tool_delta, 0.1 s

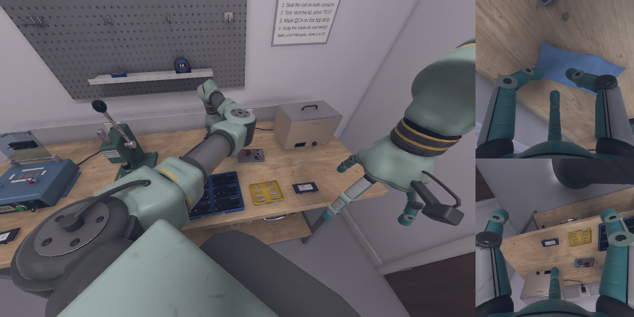R 250 297 173, 0 100 0, -83 0 56, 142, tips 0 -82 147, 71 41 147, -71 41 147. L -106 507 654, 4 99 9, 6 9 -99, 40, tips 0 28 147, 24 -14 147, -24 -14 146. Camera 594, 0 72 70, 100 0 0

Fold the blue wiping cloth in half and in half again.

R500500500500500500500 L499515498497498478501t500500500i500500500m500500500
